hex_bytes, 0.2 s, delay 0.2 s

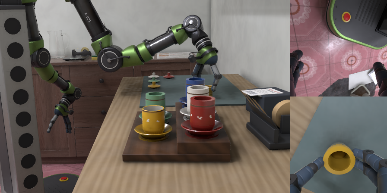R 228 277 1299, 0 100 0, -61 0 79, 50, tips 0 -34 145, 12 33 146, -12 34 146. L -509 630 1858, -15 95 -26, -55 -30 -78, 126, tips 0 75 145, 12 -74 147, -12 -74 147. Base. Camera 1114, -1 23 97, 100 3 0

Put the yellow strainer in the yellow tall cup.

8707CB62780881E838B95800800800800800800800800800800800800800800800000800800800800800800800800800800800800
